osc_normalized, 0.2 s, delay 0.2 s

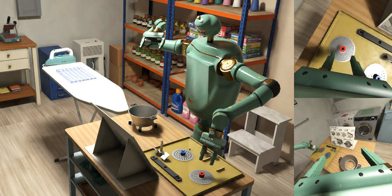R 411 -90 453, 58 67 -46, 73 -68 -7, 110. L 395 590 83, 37 18 -91, 44 -90 0, 48. Base. Camera 1212 1718 967, -37 -84 -39, -92 39 4

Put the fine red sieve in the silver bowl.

[0.000, 0.000, 0.000, 0.000, 0.000, 0.000, -1.00, 0.060, 0.031, -0.134, 0.005, 0.004, 0.000, 0.13, 0.000, 0.000, 0.000]
